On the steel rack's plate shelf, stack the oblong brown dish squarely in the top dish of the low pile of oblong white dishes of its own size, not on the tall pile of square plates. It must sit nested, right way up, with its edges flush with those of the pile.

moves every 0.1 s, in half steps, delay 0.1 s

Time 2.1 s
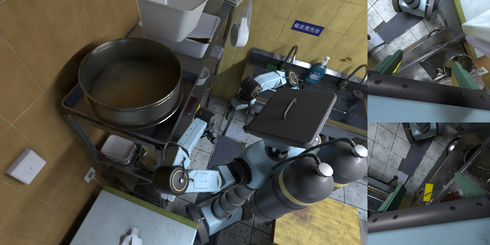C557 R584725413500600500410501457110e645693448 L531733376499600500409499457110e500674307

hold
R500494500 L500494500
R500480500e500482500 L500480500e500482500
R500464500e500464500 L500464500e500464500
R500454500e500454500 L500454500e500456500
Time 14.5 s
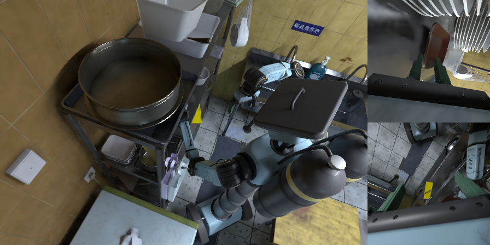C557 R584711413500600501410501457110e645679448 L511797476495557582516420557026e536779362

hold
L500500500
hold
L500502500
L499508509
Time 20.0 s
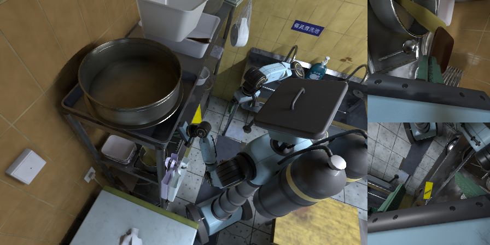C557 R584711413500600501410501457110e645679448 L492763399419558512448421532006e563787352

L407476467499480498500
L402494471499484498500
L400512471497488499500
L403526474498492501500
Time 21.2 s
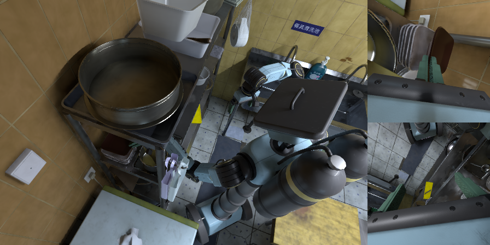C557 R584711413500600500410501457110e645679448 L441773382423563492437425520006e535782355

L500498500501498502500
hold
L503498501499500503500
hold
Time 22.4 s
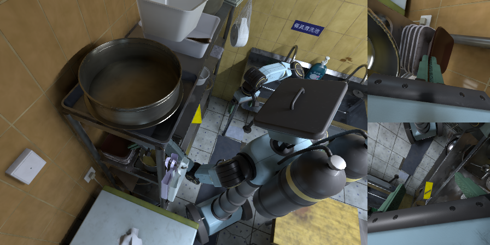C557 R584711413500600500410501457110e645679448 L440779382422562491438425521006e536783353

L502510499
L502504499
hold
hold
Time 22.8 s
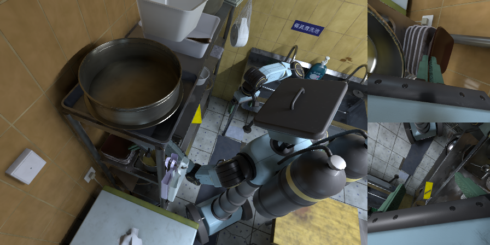C557 R584711413500600500410501457110e645679448 L440782382422562491438425522006e537784352

L500498500501500502514
L500498500501500502505
L500500500
hold
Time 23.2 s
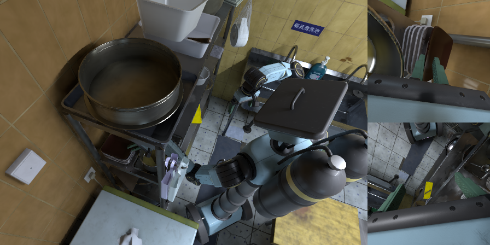C557 R584711413500600500410501457110e645679448 L440782382422562491438424521012e537783352

hold
hold
L504496498
L509492496
L517492495
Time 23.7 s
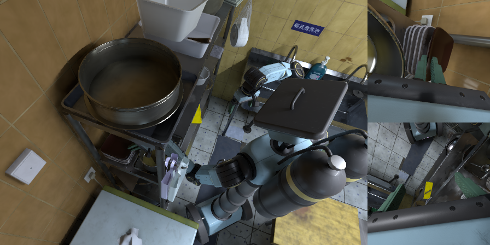C557 R584711413500600500410501457110e645679448 L440782382422561491438424521011e537784351

L525496492
L530490494
L536480498
L547470509499500498519
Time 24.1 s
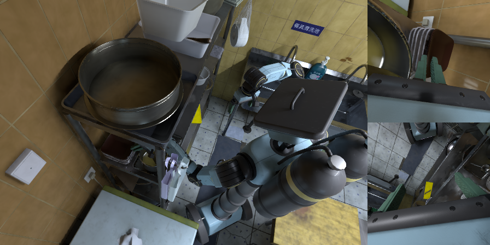C557 R584711413500600500410501457110e645679448 L445780381421561492438424521011e540785351

L561460527
L567456544500498500525
L568462557e533486549
L555474555
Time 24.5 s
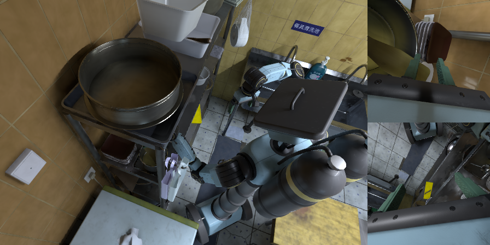C557 R584711413500600501410501457110e645679448 L457772386422562491438424521044e545784356

L535484544
L518494527
L506498510
hold
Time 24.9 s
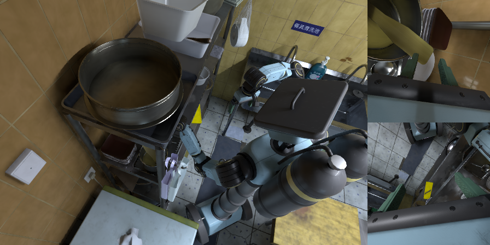C557 R584711413500600500410501457110e645679448 L466768396422562491438424521045e549782363

hold
hold
hold
hold
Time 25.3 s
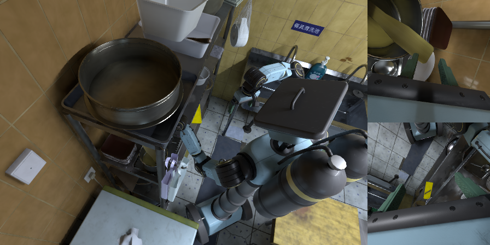C557 R584711413500600500410501457110e645679448 L466768396422562491438425521045e549782363

L500500500
hold
hold
hold
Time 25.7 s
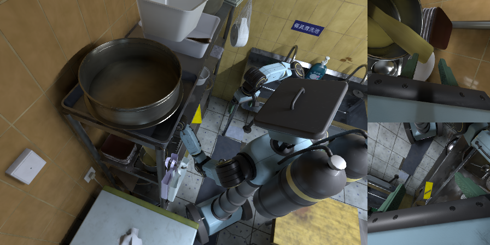C557 R584711413500600500410501457110e645679448 L466768396422562491438425521045e549782363

done
